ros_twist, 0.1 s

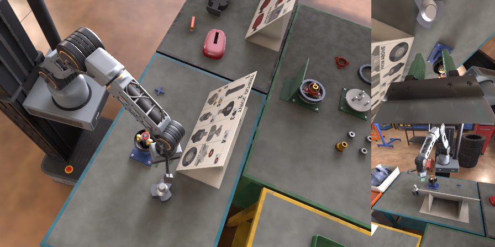R 505 -201 189, -8 -10 -99, -85 -50 12, 40. Base. Camera 582 -511 1150, -3 44 -90, 97 24 9

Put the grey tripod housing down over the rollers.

twist: {linear: {x: 0.041, y: -0.145, z: -0.039}, angular: {x: 0.21, y: -0.16, z: 0.47}}
gripper: {position: 0.040}
cmd_vel: {linear: {x: 0.000, y: 0.000}, angular: {z: 0.00}}
